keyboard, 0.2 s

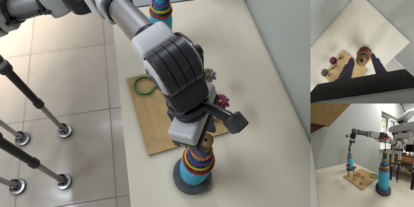R 87 502 185, 31 94 -14, -41 0 -91, 50. Camera 817, -3 88 48, 100 3 0

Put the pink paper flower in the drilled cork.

> a5 r5 w2
